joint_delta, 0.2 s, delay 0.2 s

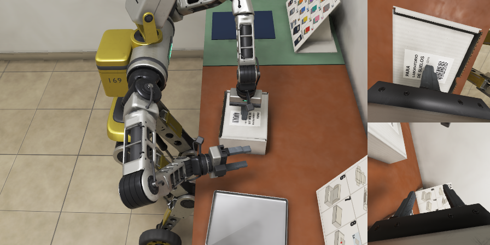R joints 57 85 -121 135 104 58 -137, 356 -250 151, 95 30 -11, 11 0 99, 70. L joints 113 -2 -133 101 112 -46 170, 362 -13 91, -1 0 -100, -100 10 1, 0. Torso joints 390. Base. Camera 298 -1066 1221, -11 67 -74, 99 8 -7

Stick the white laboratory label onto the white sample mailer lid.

R500501500500500500500500 L522502512553479507498501 B500500500
